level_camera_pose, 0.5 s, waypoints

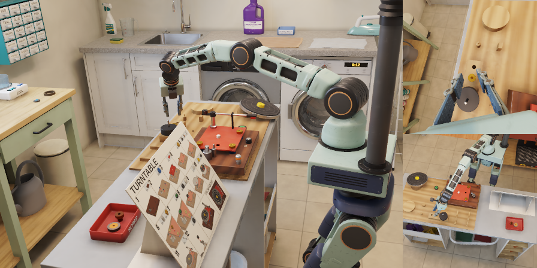R -165 690 1769, -6 90 44, 99 0 14, 40. Base. Camera 803, -2 42 91, 100 6 0
R459673692494590544599500514040 B500500500

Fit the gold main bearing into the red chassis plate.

R459685692493589546599500515040
